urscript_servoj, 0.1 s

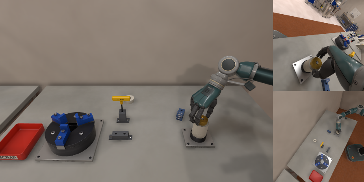R joints 82 73 -80 93 122 -78 -69, 482 -296 118, 0 0 -100, 7 100 0, 54, tips 15 12 124, 23 80 125, 6 82 125, -10 40 66, -21 39 60. Torso joints 633. Base. Camera 213 207 590, 69 -47 -55, -58 -82 -2
servoj([1.4359, 1.2720, -1.3940, 1.6168, 2.1239, -1.3655, -1.2053])
rq_move(112)
set_thumb([0.015, 0.012, 0.124])
set_index([0.023, 0.080, 0.125])
set_middle([0.006, 0.082, 0.125])
set_ring([-0.010, 0.040, 0.066])
set_little([-0.021, 0.039, 0.060])
set_torso([0.633])
set_base([0.000, 0.000, 0.0000])

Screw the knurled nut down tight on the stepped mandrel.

servoj([1.4342, 1.2731, -1.3941, 1.6173, 2.1235, -1.3637, -1.2065])
rq_move(162)
set_thumb([0.015, 0.022, 0.124])
set_index([0.023, 0.068, 0.125])
set_middle([0.006, 0.070, 0.125])
set_ring([-0.010, 0.041, 0.065])
set_base([0.000, 0.000, 0.0002])
